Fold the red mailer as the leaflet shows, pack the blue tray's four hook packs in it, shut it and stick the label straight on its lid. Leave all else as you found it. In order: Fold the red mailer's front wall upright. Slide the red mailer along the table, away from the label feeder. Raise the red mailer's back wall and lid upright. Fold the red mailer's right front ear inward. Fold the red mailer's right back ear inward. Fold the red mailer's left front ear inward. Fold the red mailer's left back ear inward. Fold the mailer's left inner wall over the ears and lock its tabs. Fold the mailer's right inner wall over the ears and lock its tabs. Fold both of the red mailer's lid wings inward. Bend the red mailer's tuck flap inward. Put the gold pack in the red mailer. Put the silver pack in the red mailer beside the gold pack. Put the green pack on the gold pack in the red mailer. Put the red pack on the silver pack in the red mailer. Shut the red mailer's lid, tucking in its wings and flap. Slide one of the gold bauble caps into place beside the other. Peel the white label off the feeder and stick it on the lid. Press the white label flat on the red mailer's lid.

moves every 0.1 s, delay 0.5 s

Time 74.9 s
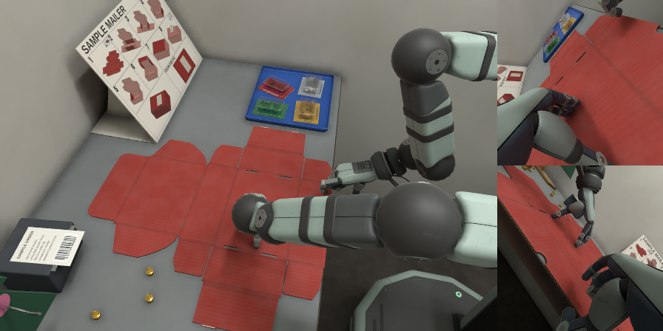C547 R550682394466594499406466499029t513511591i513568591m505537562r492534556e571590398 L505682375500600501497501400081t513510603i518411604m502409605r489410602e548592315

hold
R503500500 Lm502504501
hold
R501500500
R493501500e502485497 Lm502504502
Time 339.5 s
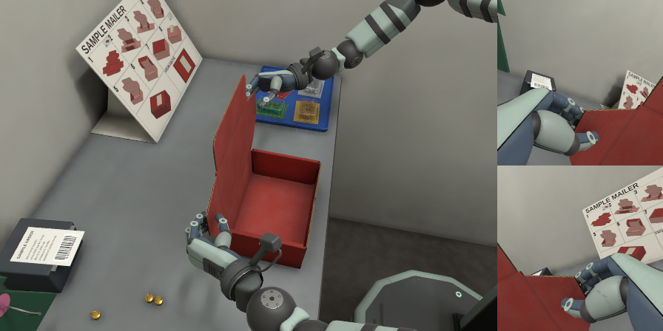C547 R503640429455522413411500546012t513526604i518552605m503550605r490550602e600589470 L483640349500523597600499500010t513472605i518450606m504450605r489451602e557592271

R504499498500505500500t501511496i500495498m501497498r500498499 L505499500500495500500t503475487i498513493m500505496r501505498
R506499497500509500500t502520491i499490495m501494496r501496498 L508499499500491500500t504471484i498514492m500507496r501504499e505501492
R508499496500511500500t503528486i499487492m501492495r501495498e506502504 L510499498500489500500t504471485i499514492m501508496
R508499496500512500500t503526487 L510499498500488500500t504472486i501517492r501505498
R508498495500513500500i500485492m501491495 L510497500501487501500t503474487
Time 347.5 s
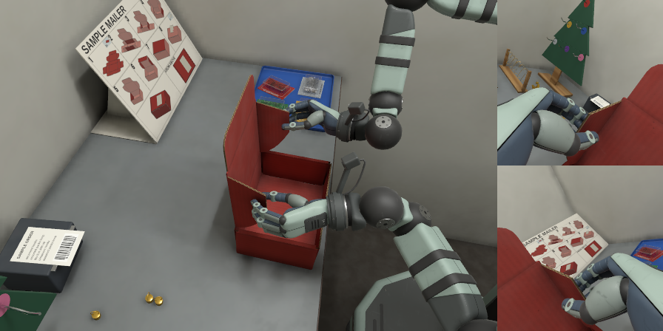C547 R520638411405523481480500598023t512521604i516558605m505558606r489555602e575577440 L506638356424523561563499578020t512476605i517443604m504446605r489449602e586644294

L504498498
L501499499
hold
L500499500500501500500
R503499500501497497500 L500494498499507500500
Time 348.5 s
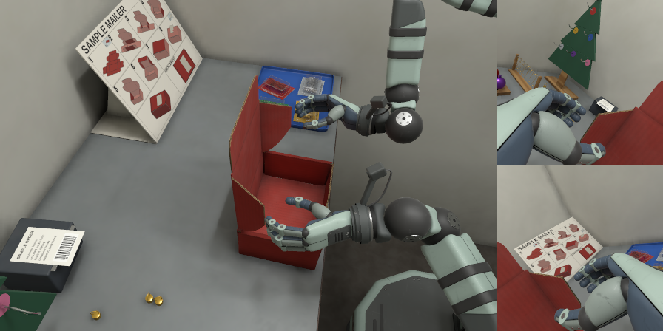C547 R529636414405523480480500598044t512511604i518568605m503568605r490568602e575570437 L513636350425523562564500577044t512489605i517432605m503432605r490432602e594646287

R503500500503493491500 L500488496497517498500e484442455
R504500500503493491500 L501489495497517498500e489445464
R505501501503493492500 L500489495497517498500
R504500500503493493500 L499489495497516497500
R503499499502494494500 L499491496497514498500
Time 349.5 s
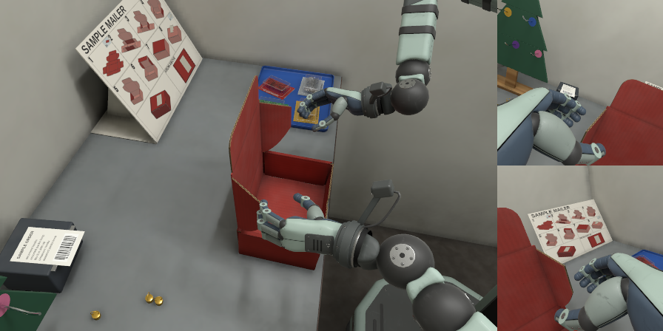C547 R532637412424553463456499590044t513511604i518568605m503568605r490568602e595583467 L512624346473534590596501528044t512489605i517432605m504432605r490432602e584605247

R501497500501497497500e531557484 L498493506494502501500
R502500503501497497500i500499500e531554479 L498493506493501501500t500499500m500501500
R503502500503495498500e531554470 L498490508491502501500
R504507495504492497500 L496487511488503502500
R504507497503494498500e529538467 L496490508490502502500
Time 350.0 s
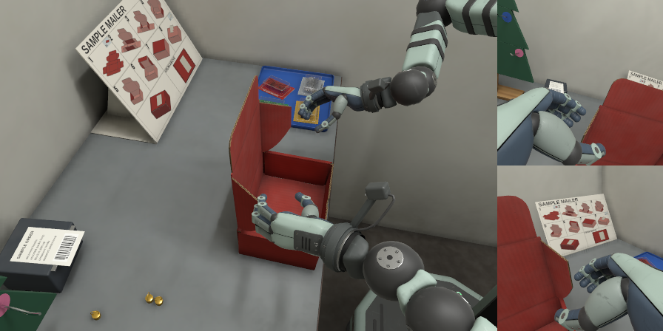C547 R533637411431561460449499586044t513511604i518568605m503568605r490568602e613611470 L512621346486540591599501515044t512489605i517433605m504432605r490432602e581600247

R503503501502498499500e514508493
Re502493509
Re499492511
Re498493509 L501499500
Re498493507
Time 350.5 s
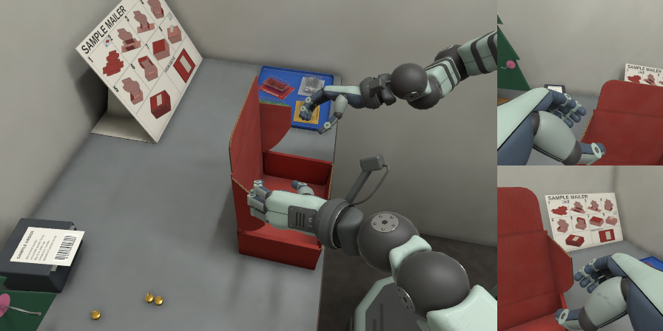C547 R534639410440567456441499581044t513511604i518567605m503568605r490568602e630639454 L510617350489554583599506510043t512489605i517433605m504433605r490432602e574598252

Re497493507
Re496493507
Re494493506
Re493492506
Re491492506
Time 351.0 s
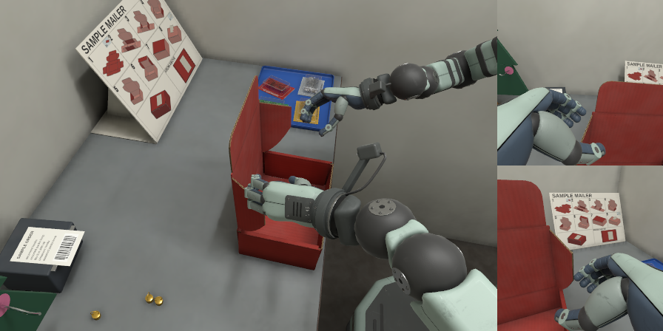C547 R535639411440568457440498580044t513511604i518567605m503568605r490568602e630634459 L510616351489556582599506510043t512488605i517433605m504433605r490432602e574598252

Re490491506
R501501500e489490506
Re488489506
Re486487506
Re485485506
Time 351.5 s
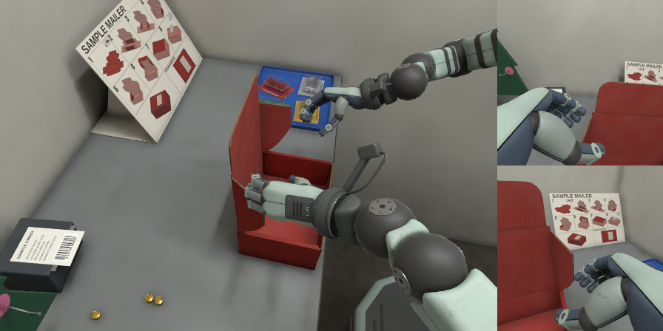C547 R535639411440568457440498580044t513511604i518567605m503568605r490568602e626628463 L510616351489556582599506510043t512488605i517433605m504433605r490432602e574598252

Re484483506
Re484481506
Re484479506
Re484477506
Re484476505
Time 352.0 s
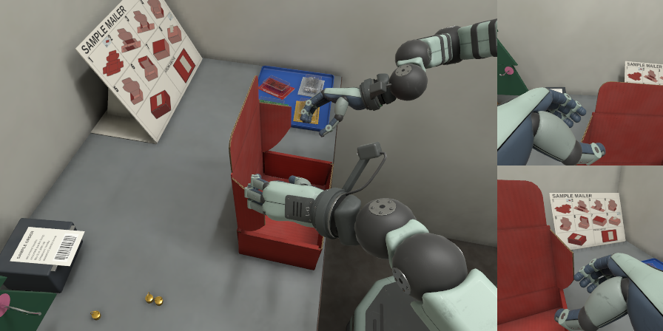C547 R535640411440568457440498580044t513511604i518567605m503568605r490568602e619621467 L510616351489556582599506510043t512488605i517433605m504433605r490432602e574598252

Re484475504
R502501498501497499500m500499500r500499500e488474505 L500497503497501501500
R504505495503493498500e496476508 L498491508492502502500
R505508493505490497500t500501500 L496486512487503502500i500501500
R505508492505489496500 L495484514485503502500
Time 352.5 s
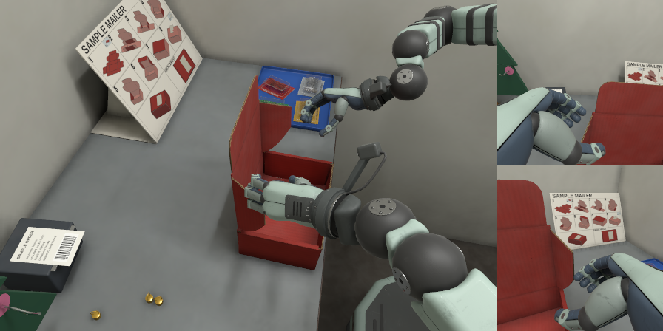C547 R535640411440568457440498580044t513511604i518567605m503568605r490568602e611609470 L510616351489556582599506510043t512488605i517433605m504433605r490432602e574598252

R505508491505488496500 L495485515485503503500t500499500r500501500
R506508490505488496500 L495485514486503503500
R506508490505489496500i500499500m500499500 L495485514486503503500m500501500
R505507490505489497500 L495486514485503502500
R505508490505488497500 L495486514485504502500i500501500r500501500e482472530
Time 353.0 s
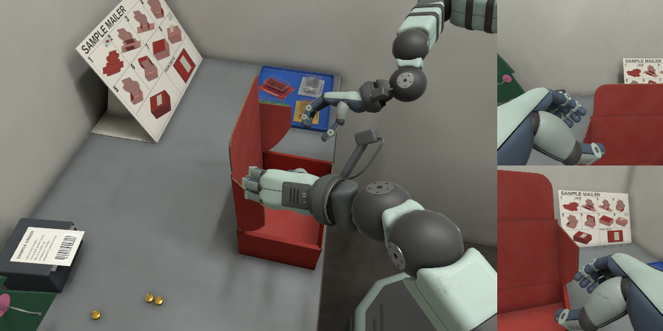C547 R536643408448572455432496573043t513511604i518567605m503567605r490567602e609599473 L508613354490566574599510505043t512488605i517433605m504433605r490432602e565594259

R506508490505488496500 L496485514485504503500e486468528
R507509490506489496500t500501500r500499500 L496485513485503503500t500499500e489466528
R507508490506489496500 L496485513486503503500e492466528
R507509490505489496500t500502500 L495488512486503503500e495469527
R506510490505489496500t500501500 L494495510487502505500e497474526
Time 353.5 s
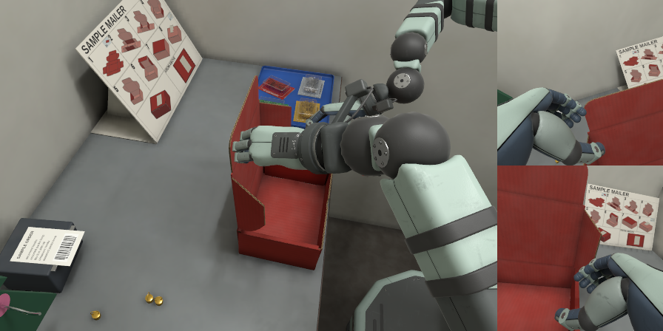C547 R539648403463580452418496556042t513512604i518566605m503566605r490567602e609598473 L505606361490583554599515496042t512488605i517434605m504434605r490433602e554582274

R505509490505488496500t500501500m500499500 L494500510487501506500e499478524
R505509489505488496500i500499500 L495503510487500506500e499481526
R504509491505491497500i500500501r500498500 L495503511488500506500e500482527
R502510494t500505500i500497500m500499500 L494503511488501507500e502482527
R501512497t500501500i500499500r500499500 L495504508490501506500t500499500i500501500r500502500
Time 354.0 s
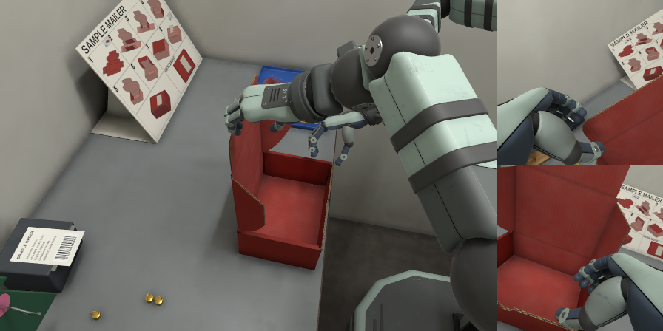C547 R542653398480587455407498537041t513513604i518566605m503566605r490567602e606598472 L501600367487594531597518485040t513487605i517434605m504434605r490434602e550565289

R501514498t500502500i500498500m500499500r500498500 L497507504t500493499i500504499m500502499e501495512
R501514497t500509498i500495499m500496499r500498500 L498512500t500498500i500503500m500503500
R501514497t500501500i500498500m500497500 L498513499500500500500t500495500i500503500m500502500r500502500
R501514497t500506500i500496500r500498500 L498513499t501487497i500507499m500505499r500503500
R502514498t500497501i500501500r500499500 L498513500t500499500i500501500m500502500r500502500
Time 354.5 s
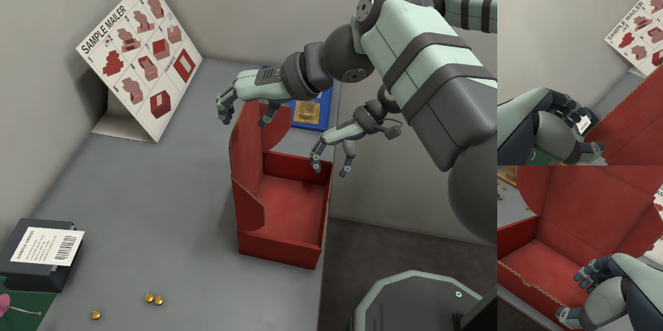C547 R544659394491591459403500523037t513515604i517565605m503565605r490565602e603600469 L497602373476597509594525479040t513487605i517434605m504434605r490434602e551556302

R502510499t500502500i500498500m500499500r500498500 L499510499t500496499i500502500m500502500r500502500
Rt500498500i501500500r500499500 L500505499t499506502i500498501
Ri500500501 Lt500504501
R501499499
hold
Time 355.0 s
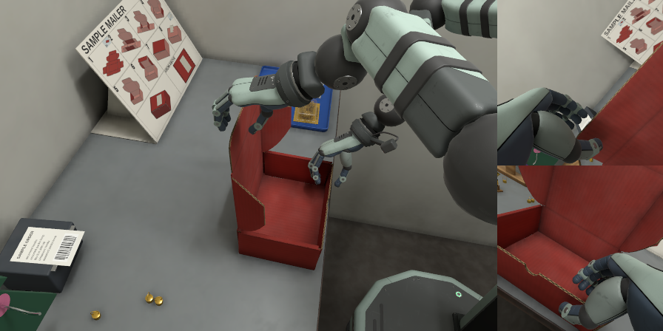C547 R544667393491591459403501523029t513520604i517561605m503562605r490563602e604604468 L495608373475597506594526478025t513477603i517441605m504438605r490437602e550558303

Rt500502500i500496499m500497500r500497500 Lt500497500i500503500m500503500r500502500
Rm500499500r500496500 L501500499i500502499m500501500r500504500
Rt501510498i500492498m500497499r500493500 Lt501489498i500506499m500502500r500506500
Rt500501500i500498500m500498500r500499500 L500500499500500501500t500498500i500502500m500501500r500501500
Rt500503500i500497500m500495500r500497500 L500500499t500497500i500505500m500505500r500503500
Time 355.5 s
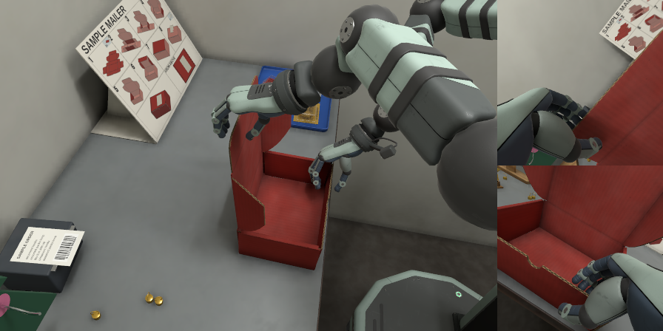C547 R544669393491591459403500523030t513518604i518561606m503561605r490562602e604605468 L495611373475597506594526478030t513482605i517439605m504439605r490439602e550559303

Rt499500501i500498501m500492501r500495500 L501501499t499499501i500503501m500508501r500504500
Rt499502501m500496501r500495500 Lt500497500i500504500m500504500
Rt500503500i500496500m500495500r500495500 L501500500501500501500t500496500i500504500m500505500r500504500
Rt500504500i500495500m500494499r500495500 L502500500501500502500t500495500i500505500m500506500r500504500
Rt500505500i500495500r500495500 L504500499501500503500i500505500m500505500r500504500
Ri500495500m500495500r500495500 L504499498501500503500t500496500i500505500m500505500r500504500
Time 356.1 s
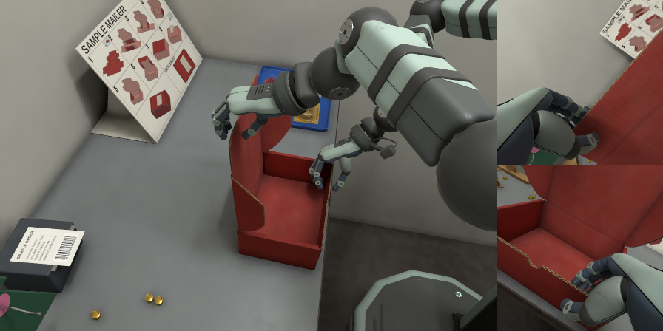C547 R544669393491591459403500523020t513523604i518555605m504556605r490556602e604605468 L494611373474596506594527478019t513476604i517445605m504443605r490443602e550559303

Rt500504500i500495500m500496500r500495500 Lt500495500i500505500m500506500r500504500
Rt500504500i500495500m500496500r500495500 Li500505500r500504500
Rt500505500i500495500m500496500 Lt500495500i500505500m500505500r500504500
Rt500502500m500499500r500497500 Lt501490496i500506498m500503498r500507500
Rt501513495i499493497m500497498r500497499 Lt502478490i499511494m500505496r500503499
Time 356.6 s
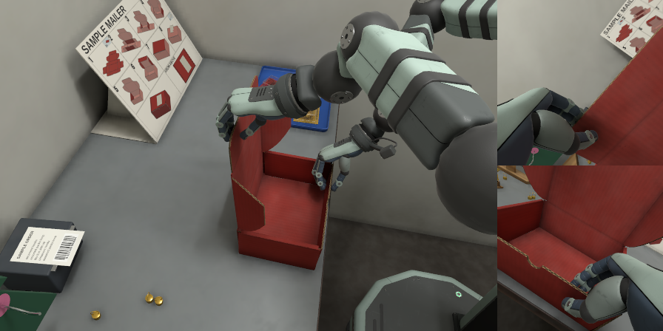C547 R544669393491591459403500523008t513528604i518549605m504547605r490548602e604605468 L495611374471595507593530479006t513470605i517451605m504451606r490450602e550559302

Rt503524488i499488493m500494496r501496498 Lt504469482i499516490m500508494r500504498
R501500498t504529484i499485491m501492495r501494497 Lt504470483i499515492r501506497
R501500498 Lt504471484i500517492m501510495r501506498
Ri498485493m501491496r501495497 Lt504473485i499517492r501506497
hold
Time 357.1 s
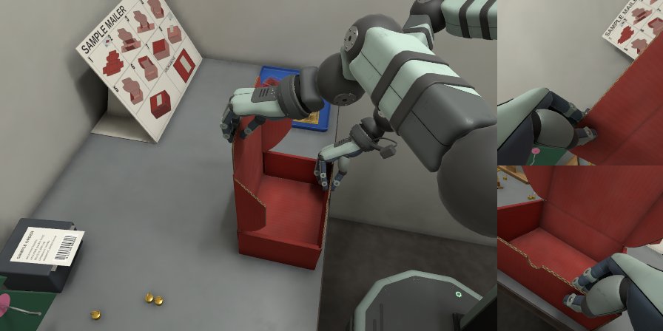C547 R544669393490591459403500523001t513530605i518543606m503544606r489544603e604605468 L495611373470595508593531479000t513468605i517456606m503456606r490455603e550559302

Lt504472485r501506497
Ri499484492 L502499499500500501500
L505499498501500504500
L508500497502500508500
R501500500500500500500 L510501497502499510500
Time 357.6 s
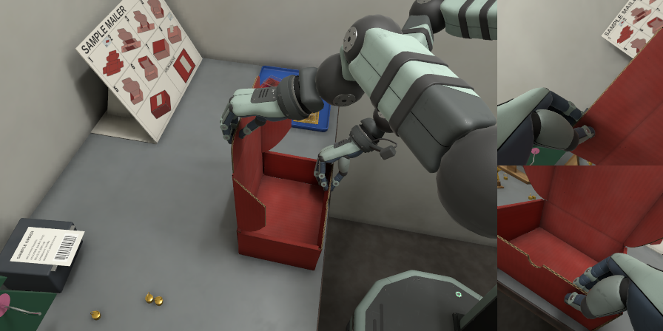C547 R544669393491591459403500523000t513533604i517543605m505543605r490543602e604605468 L495611373470595507593530478000t513466604i518456605m503455605r489454602e550559302

L511501497502499511500
L511502498503500512500
L510503497503500513500
L511504497503500513500
L511505497503499513500
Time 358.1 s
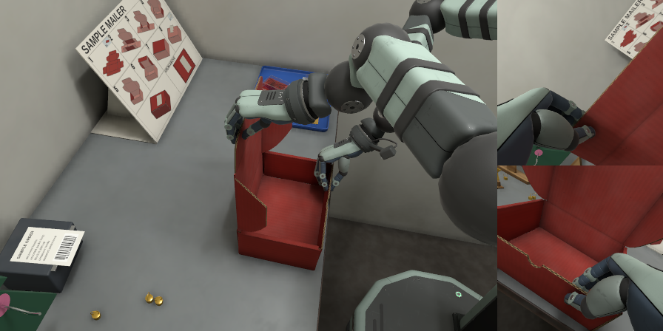C547 R544669393491591459403500523000t513533604i517542605m505543605r490543602e604605468 L497612372461592509589540479000t513466604i518456605m503456605r490454602e550560300

L510507497503499512500e495517505
L510508498503500511500
L510511498502500511500e495533503
L511512498502500510500
L507511499501499506500
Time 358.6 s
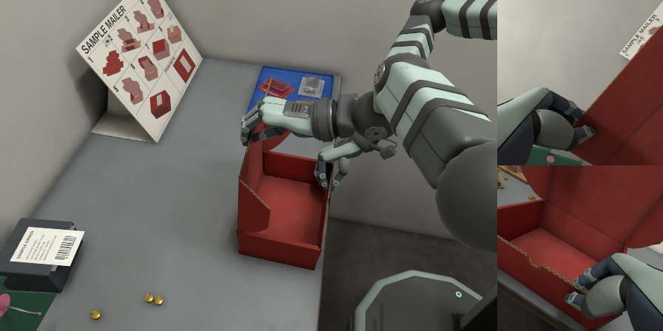C547 R544669393490591459403500523000t513533604i517542605m505543605r490543602e604605468 L502612372441580514577561482000t513466604i518456605m503455605r490454603e549563300

Le499510500
R500500499 Lt504474486i498518491r501507496
hold
L502507500
Ri499485493m499491495r500496498 L503510500501500501500
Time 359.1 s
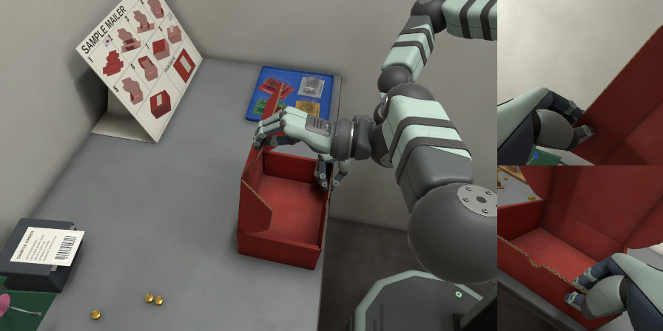C547 R544669393490591459403500523000t513533604i517542605m505543605r490543602e604605468 L506614371427566518565575485000t513465604i518455605m503455606r490454603e547579300

L504513500501500504500
L505515500501500506500
L504516500501500507500m502512494r501506497
L504515500502500506500e499502510
L504515501501500505500
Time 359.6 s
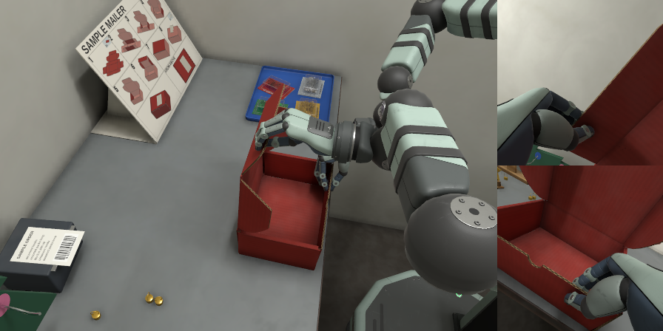C547 R544669393490591459403500523000t513533604i517542605m504543605r490543602e604605468 L506615371426565518563576486000t512464603i517455605m503455606r490453602e547579299

L503515500501499505500m497510495r500503498e500502511
R501500500 L503515500501499504500
L501513500501500504500
L499513499500500503500
L498514499500500502500t505472485i499517492m500511494r500501500
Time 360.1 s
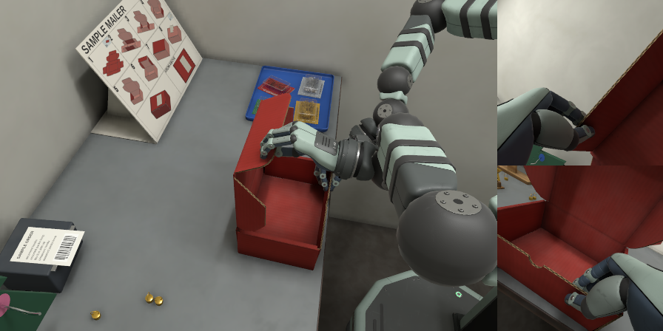C547 R544669392490591459403500523000t512533604i517542605m502543605r489543602e604605468 L508620370418554520552584488000t513465604i517456605m508455605r490455601e547581303

L498515498500500501500
L499512498
L500509499499499498500
Lt503473486i497519491m498514493
hold
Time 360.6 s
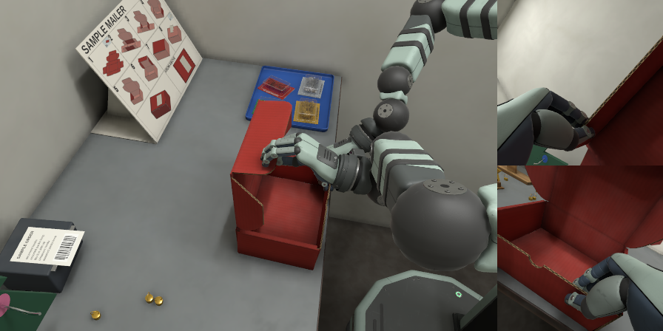C547 R544669393490591459403500523000t512533604i517542605m502543605r489543602e604605468 L508624371413545521544589490000t513466604i517455605m504454606r490455600e547582308

Lt503478489i498515493m500512494
L500509499t501491497i499506498m504506498r500501500
L501512499t500499500i501500500m504501500r501500500
L501513499t501500500i503500500m501500500r500499500
Rt504527486i499485492 L500511500t500498499r500500499
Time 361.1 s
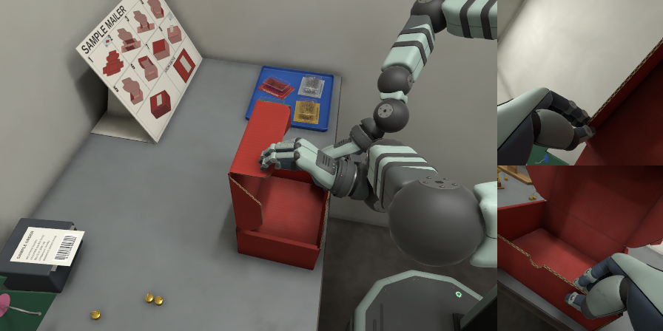C547 R544669393490591459403500523000t512533604i517542605m502543605r489543602e604605468 L508626370412543521542590491000t514466604i519455606m500452606r490455601e547583309

L500510500t500497499
L501510499t500498499i500501499m501502498r500499500
Lt500501499i500498499m501499498r500494500
Rt503527486i497486493m502491494 Lt499504498i500495498m500498497r500492500
Lt499505499i499496498m499499497r500491501
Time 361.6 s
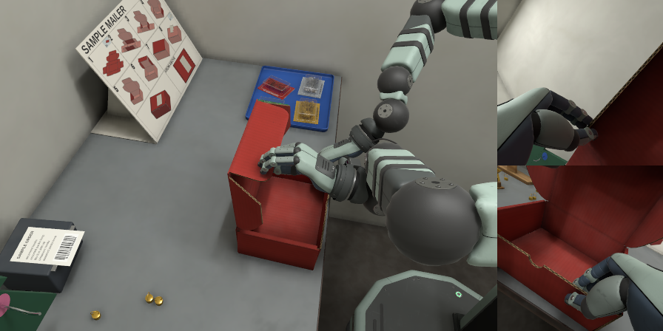C547 R544669393490591459403500523000t512533604i517542605m502543605r489543602e604605468 L508629370413544521543590490008t514470605i519451607m505448608r490453601e547585310

Li499497498m499500497r500496501
Lt499502501i499499499m498502498r500500501
Lm498503498
Li499501500
Lm498504499
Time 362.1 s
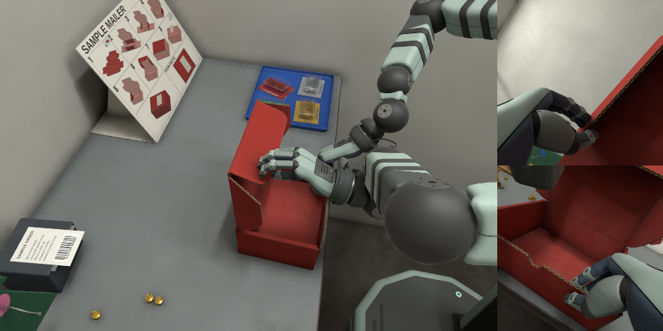C547 R544669393490591459403500523000t513532604i519542605m501542604r489543602e604605468 L508631370413545521544589490016t513473604i519446605m506444606r490446601e547586311

L500501499t500504500i499496501m498499500r500496500
L500498499
L500494499t500504500i500495501m499498500r500496500
L500491499t500506500i500493500m499495500r500494500
L501491499500500500500t500503500i501496500m500497500r500497500
L501492499t500505500i501496500m501494500r500495500
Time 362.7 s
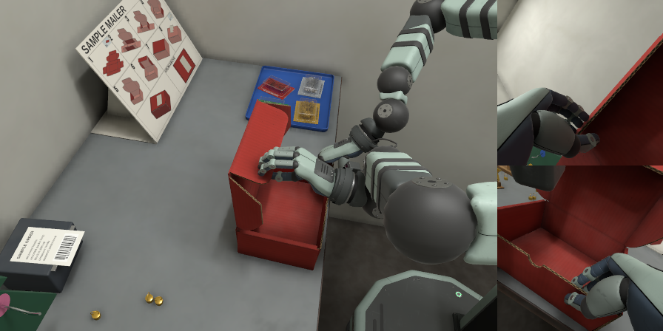C547 R544669393490591459403500523000t513533604i519542605m501542604r489543602e604605468 L508631370413545521544589490019t513475605i517445604m503444604r490446602e547586311

L503492498500500498500t500507499i501495500m501491500r500493500
Ri497485492m503490494 L509490495499500494500i500496500m501491500
L515489492498500490500t500505500m501497501
L517488490497501489500m501501501
L518488491497501489500
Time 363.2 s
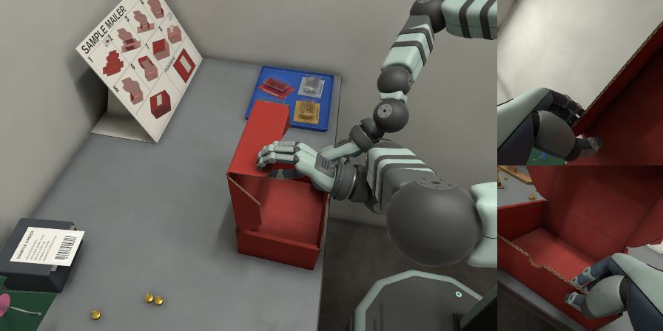C547 R544669393491591459403500523000t513532604i519542605m501542604r489543602e604605468 L508628370413545521544589490032t512482605i517436605m501438604r490438602e547583309

L518488493498501489500
L515489494498501491500m500501500
L508493496499500495500
hold
hold
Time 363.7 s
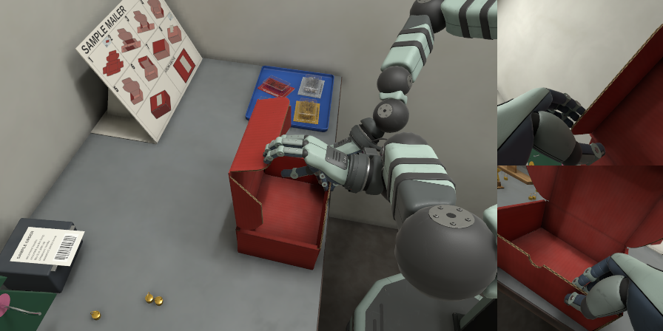C547 R544669393491591459403500523000t513532604i517542605m501542604r489543601e604605468 L514623367421558519557581486045t512489604i517433605m503431605r490432602e548585294

hold
R500499500t501518493i499491496m502493496r500498499 L499495495499503495500t500501500i500499500m500499500r500499500
R500499501t500503499i500498499m501499499r500499500 L498492491498505490500t500502500i500498500m500498500r500498500e509503475
Rt500499500i500501500m500501500r500501500 L499492491498505490500
R501499499 L500494494499504492500
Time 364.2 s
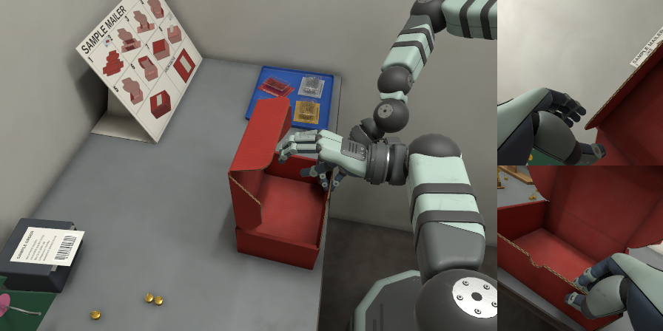C547 R544669393491591459403500523000t513532604i517542605m501542604r489543601e604605468 L519620365428567518565574484044t512489605i517433605m503432605r490432602e550591286

Ri500501500m499501500r500502500 L501493500499504494500
Rt500500499i500501500m500501500 L501494499499504495500
Rt500498500i500503500m499503500r500503500 L499493496499503496500t500501500i500498500m500499500r500499500e516549510
Rt500494500i500508500m499508500r500505500 L498493496499502496500e511544525
R501499500t500490500i500511500m500510500r500509500 L498496495500502495500e504530531
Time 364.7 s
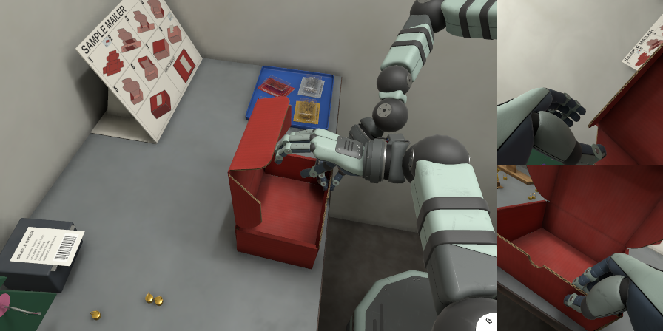C547 R544669393491591459403500523001t512530604i517543605m502543604r489543602e604605468 L518618362438576520573565478047t512491605i518431605m503431605r489430602e555596276

R501499500t500490500i500512500m501510500r500511501 L502492503500504497500m500499500r500499500e487488514
Rt500494500m501508501r500508500 L504493504499505497500e475442489
R500495500t500501500i500502500m502503501 L499497490498501493500t500502500i500499500m500498500r500498500e479422474
R501486500501501500500t501499501i500503501m502504501r500504500 L495498481498500489500e494440473
R502477501503501499500i500502500 L495494483498503487500i500498500e504464476
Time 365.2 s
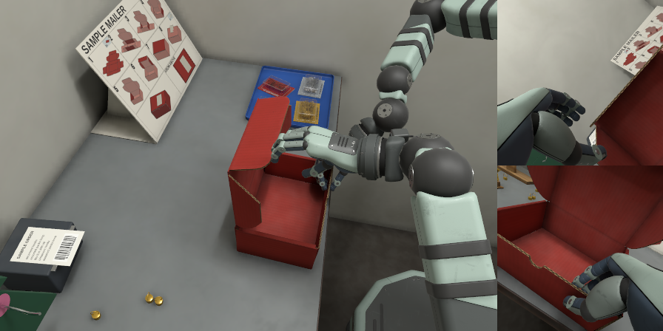C547 R544669393491591459403500523009t512527604i517548605m500548604r489548602e604605468 L517616361447582523577557472049t512492605i518429605m503430605r489429602e562618284

R503473501504501499500t500495500i500506500m501506500r501506500 L493495485498507489500t500502500m500498500r500498500e511482475
R502474506504501499500t500499500i500501500m500501500r501501500 L489496485498509492500t500502500i500498500e514490473
R500484522505500499500t500497500i500503500m500503500r500504500 L488498485498509494500t500502500i500498500m500498500r500498500
R499492536505499499500t500499500i500501500m500501500r500502500 L489498486498509494500t500502500
R500498542505499499500t500495500i500505500m500505500r500505500e527491518 L492499486498510493500t500503500i500498500m500498500r500498500
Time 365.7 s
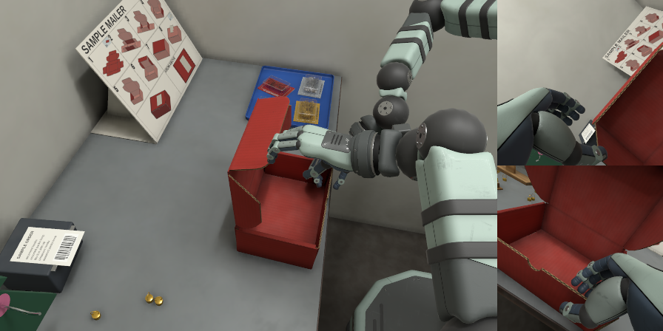C547 R544665393490591460403500524025t512520604i517558605m503558605r489558602e602602468 L516614358460589523582546467052t512493605i518428605m503428605r489428602e555590274

R500498543505499499500t500499500i500501500m500501500r500501500 L492498485498510494500r500498500
R499498541506499499500t500496500i500503500m500503500r500503500 L490498484498509494500t500503500i500498500m500497500r500497500
R499499540506499498500t500499500i500501500m500501500r500501500 L488498484498509493500i500498500
R497499540505499498500t500495500i500504500m500504500r500505500 L487497484497509493500t500502500i500497500m500497500r500497500
R497499541505499499500t500499500i500501500m500501500r500501500 L488498484497509494500t500502500
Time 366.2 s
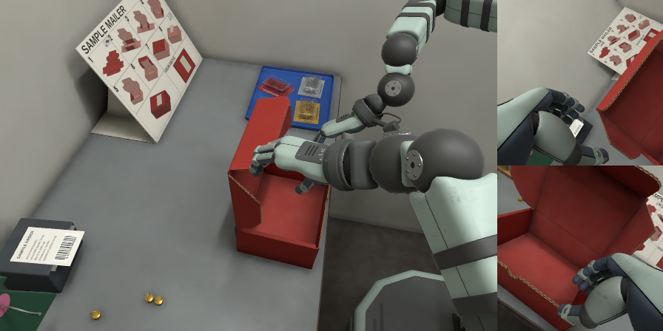C547 R544656404492594468403500524033t513517605i517562605m503562605r489563602e607594473 L511613349477594524582532452057t512495605i518426605m503426605r489425602e561586262

R498498542506499499500t500496500i500504500m500504500r500504500e519497507 L489498485498509494500t500503500i500497500m500498500r500498500
R500499540506499499500t500499500i500501500m500501500r500501500 L489499485498509493500m500498500r500498500
R501506534505499499500t500496500i500504500m500504500r500504500 L488499486498509494500t500502500i500498500m500497500r500498500
R500512530504499499500t500499500i500501500m500501500r500501500 L489499487498509494500e492487512
R499512529504499499500t500496500i500504500m500504500r500504500e506502502 L494498492
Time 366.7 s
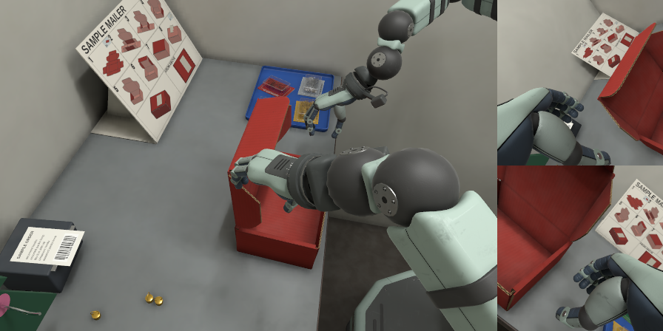C547 R543656427495597477402501522042t512512605i517566605m503567605r490567602e619589480 L505612341493597522575519437064t512499605i518422605m503422605r489422602e562583261

R498510528505499500500t500498500i500501500m500501500r500501500
R497509529505499500500t500495500i500505500m500505500r500504500
R498513529505498499500t500498500i500502500m500502500r500501500
R498512529505499499500t500495500i500505500m500505500r500505500
R498512529505499500500t501498500i500502500m500502500r500502500
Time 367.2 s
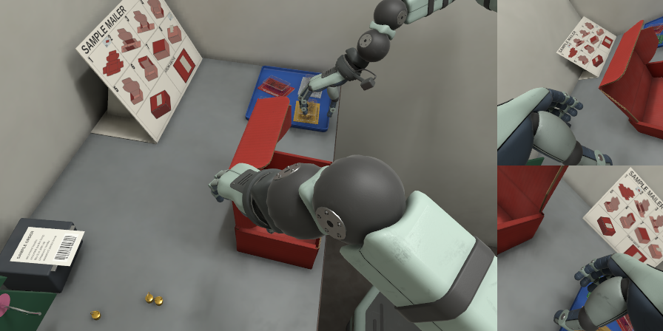C547 R543660447498599486402501520048t512509605i517570605m503570605r490570602e626590482 L499612334508598518565509425070t512502605i518420605m503419605r489419602e559577265

R500512530504499500500t501495500i500505500m500505500r500505500
R502512528504499499500t500493500i500507500m500507500r500507500
R501513516t500492500i500507500m500507500r500508500
R499514504
R500515499
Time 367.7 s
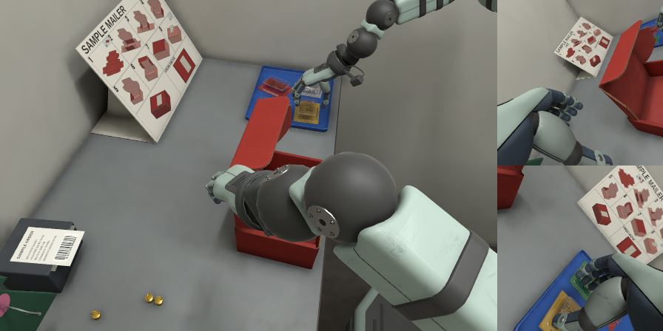C547 R541666464500600495402501518058t512504605i518575605m503575605r489575602e627589482 L499612334508598518565509425070t512502605i518420605m503419605r489419602e560577265

R501515499
R501515500
R501513499
R502508500
hold
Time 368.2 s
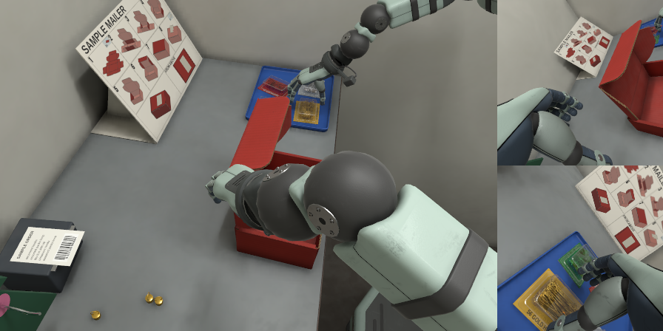C547 R541673473501600499401501516074t513495605i518583605m503582605r489583602e626592481 L499612334508598518565509425070t512502605i518420605m503419605r489419602e560577265

R501499499
hold
hold
hold
hold
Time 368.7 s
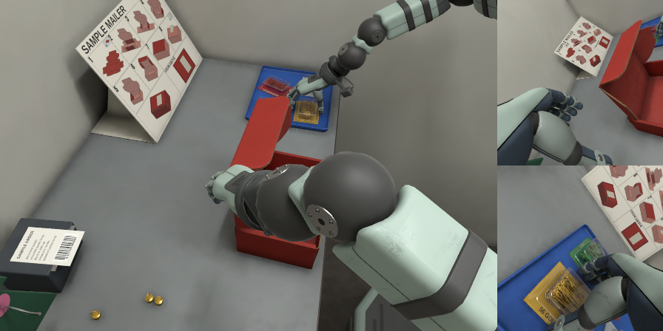C547 R541680473501600499401501516075t513495605i518583605m503583605r489584602e625594481 L499612334508598518565509425070t512502605i518420605m503419605r489419602e560577265

R500498500
hold
R501499500
hold
Rt500499500
Rt500503500i500497500m500497500r500496500
Rt500504500i500495500m500495500r500495500
Rr500495500
Rt500503500i500496500m500495500r500495500
Rt500503500i500496500m500495500r500495500
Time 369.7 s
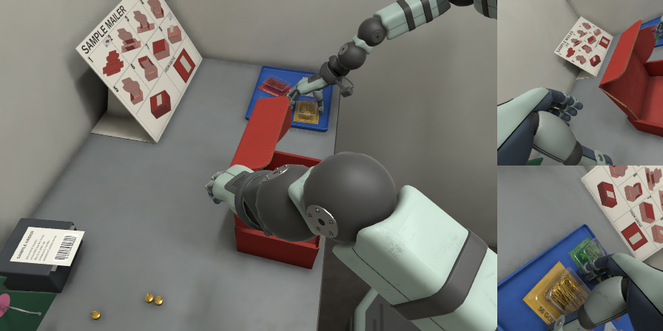C547 R541680473501600499401501516075t513495605i518583605m503583605r489584602e625594481 L499612334508598518565509425070t512502605i518420605m503419605r489419602e560577265

Rt500503500i500496500m500495500r500495500
Rt500503500i500496500m500495500r500495500
Rt500503500i500496500m500495500r500495500
Rt500503500i500496500m500495500r500495500
Ri500496500m500495500r500495500
Rt500503500i500496500m500495500r500495500
